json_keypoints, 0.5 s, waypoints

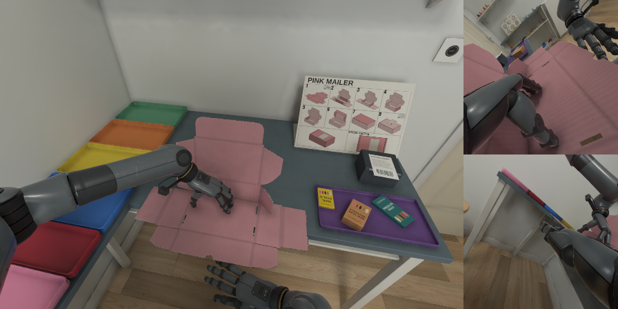R 328 30 704, 13 35 -93, 33 87 38, 29, tips 58 103 74, 33 143 97, 6 153 102, -22 144 97. L 550 145 797, 2 -2 -100, -2 100 -2, 96, tips 17 11 122, 29 -105 124, 6 -107 124, -18 -107 121. Base. Head 9 41. Camera 131 13 1402, 74 11 -66, 15 -99 0
{"right": {"points": [312.4, -12.4, 815.3, 320.4, 8.6, 694.9, 336.6, 50.7, 713.2], "thumb": [58.3, 102.8, 74.0], "index": [33.3, 143.0, 96.7], "middle": [5.6, 153.0, 101.6], "ring": [-21.8, 143.7, 97.0]}, "left": {"points": [548.0, 148.4, 916.6, 548.6, 203.5, 795.2, 551.1, 87.5, 798.1], "thumb": [17.4, 10.5, 121.8], "index": [28.9, -104.9, 123.9], "middle": [5.6, -107.3, 124.4], "ring": [-18.0, -106.8, 121.3]}, "base": [0.0, 0.0, 0.000], "head": [0.150, 0.720]}

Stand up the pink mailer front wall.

{"right": {"points": [314.5, -12.3, 845.6, 320.4, 4.1, 724.4, 336.1, 47.4, 740.8], "thumb": [59.0, 103.3, 74.1], "index": [33.4, 143.0, 96.8], "ring": [-21.6, 144.1, 96.6]}, "left": {"points": [548.9, 144.5, 908.4, 547.9, 202.8, 788.6, 550.9, 86.9, 788.2], "thumb": [18.0, 8.6, 122.0], "index": [28.8, -106.6, 123.2], "middle": [5.6, -110.5, 124.8], "ring": [-17.9, -107.5, 121.5]}, "base": [0.0, 0.0, -0.001], "head": [0.164, 0.722]}
